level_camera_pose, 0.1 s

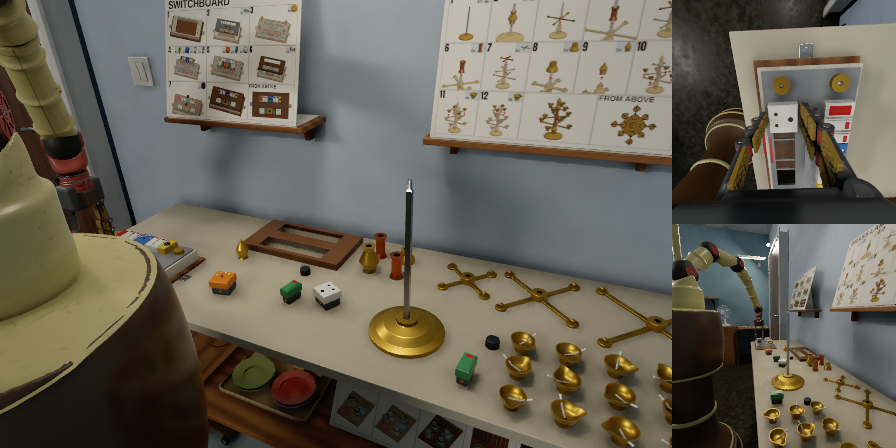R -641 531 997, 0 100 0, 45 0 89, 51. Base. Camera 593, -2 45 89, 100 5 0
R340633499500600500545500589051 B500500500

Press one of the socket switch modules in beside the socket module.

R340632499
